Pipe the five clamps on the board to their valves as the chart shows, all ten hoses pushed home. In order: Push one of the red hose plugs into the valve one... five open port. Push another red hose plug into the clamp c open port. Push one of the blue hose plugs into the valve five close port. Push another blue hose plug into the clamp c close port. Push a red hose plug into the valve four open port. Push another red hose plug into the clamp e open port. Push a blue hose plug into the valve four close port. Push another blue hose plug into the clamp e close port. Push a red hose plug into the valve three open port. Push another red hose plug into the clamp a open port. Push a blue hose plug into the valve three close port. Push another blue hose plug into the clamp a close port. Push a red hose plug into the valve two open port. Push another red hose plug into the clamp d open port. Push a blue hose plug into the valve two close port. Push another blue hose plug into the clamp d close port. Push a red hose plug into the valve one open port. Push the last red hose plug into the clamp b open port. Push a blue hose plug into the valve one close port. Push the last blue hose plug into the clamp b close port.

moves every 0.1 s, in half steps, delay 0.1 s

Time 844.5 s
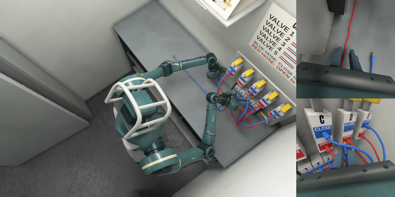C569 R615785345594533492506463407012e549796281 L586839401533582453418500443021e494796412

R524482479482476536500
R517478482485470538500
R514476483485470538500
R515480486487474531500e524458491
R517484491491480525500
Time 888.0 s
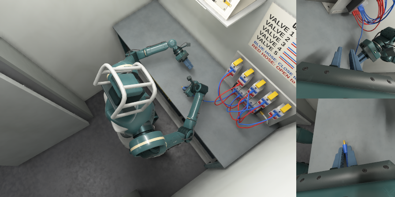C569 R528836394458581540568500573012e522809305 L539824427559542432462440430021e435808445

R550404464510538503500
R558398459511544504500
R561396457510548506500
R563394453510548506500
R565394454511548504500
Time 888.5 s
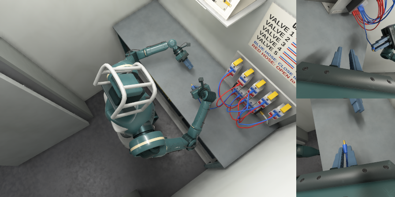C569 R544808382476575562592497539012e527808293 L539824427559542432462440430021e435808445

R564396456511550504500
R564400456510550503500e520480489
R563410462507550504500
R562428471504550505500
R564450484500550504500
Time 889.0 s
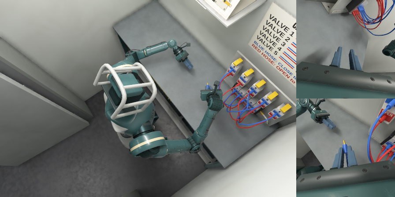C569 R561782372506569572600500491012e533802290 L539824427559542432462440430021e435808446

R565470495496550502500
R564484502494552503500
R562490505491552504500
R563492506491552504500
R563494506491550504500
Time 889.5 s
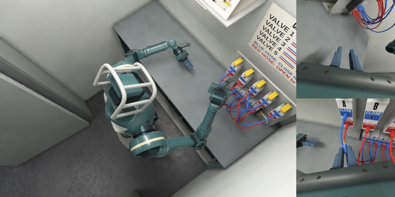C569 R579777372536574557583502445012e538793296 L539824427559542432462440430021e435808446

R565498503493546505500
R566502501492542507500
R562506501493534505500
R552508502494524503500
R536508502496512502500
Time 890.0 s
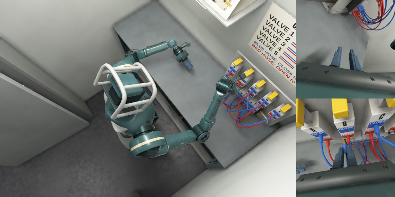C569 R596778373548580535559500419012e540783304 L539824427559542432462440430021e435808446

R519506504
R508502502500500500500
hold
hold
hold
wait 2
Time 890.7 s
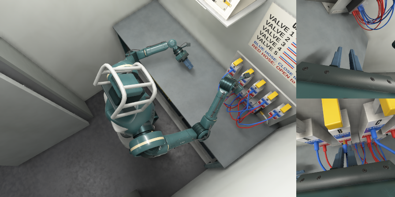C569 R599779373548580534557500418012e541782305 L539824427559542432462440430021e435808446

hold
R504500505500502500500
R508502509
R510502510
R510500506
R510498506
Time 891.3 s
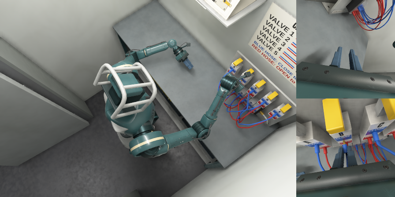C569 R601779375549581534557500418012e541780307 L539824427559542432462440430021e435808446

R511498509
R513500510
R518500513500500500500
R520500514
R522502515
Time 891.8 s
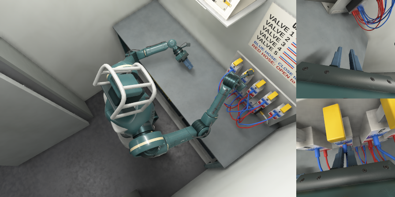C569 R603779376547582533556500417012e541777309 L539823426559542432461440430021e435808445

R520502514
hold
R505502503
R497502498
hold
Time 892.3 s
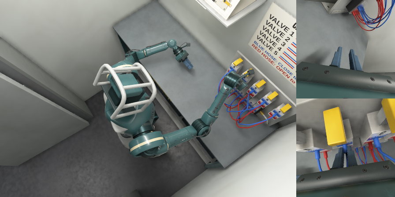C569 R604779377548581533556500417012e541777309 L540824427559542432462440430021e435808446

R497500498
hold
hold
R497500498500500500513
hold
hold
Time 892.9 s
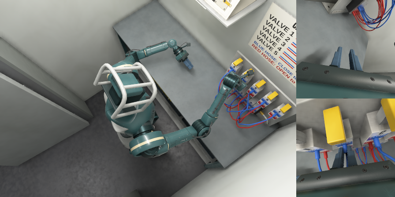C569 R603779377549580534556500417020e541778309 L539824427559542432462440430021e435808446

hold
R495494497
R483480490
R462470478506496494500
R435468468513488485500
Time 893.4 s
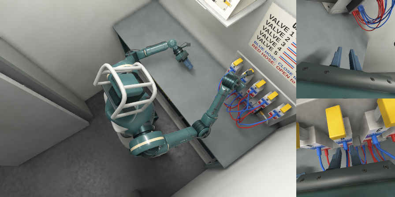C569 R599775374550579536557501418025e541780306 L539824427559542432462440430021e435808446

R419472461519484479500
R407474456523482472500
R406478455524480470500
R416482461522482473500
R433486471518486480500
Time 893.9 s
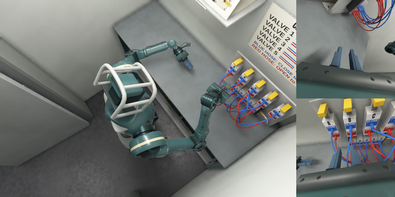C569 R575768363559555559570500429025e534800289 L539824427559542431462440430021e435808446

R465492485509492489500
hold
hold
hold
hold
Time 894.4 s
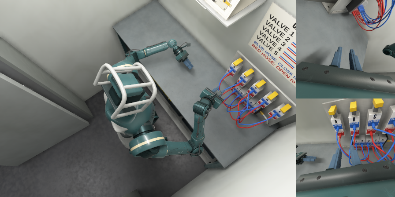C569 R571767361560550563573499431025e533803286 L539824427559542432462440430021e435808446

hold
hold
R501500498
hold
hold
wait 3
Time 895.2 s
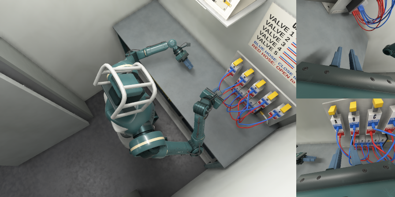C569 R571767360560550563573499431025e533803286 L539824427559542432462440430021e435808446

hold
hold
hold
hold
hold
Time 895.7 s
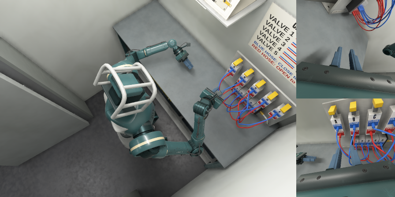C569 R571767360560550563573499431025e533803286 L539824427559542432462440430021e435808446

done
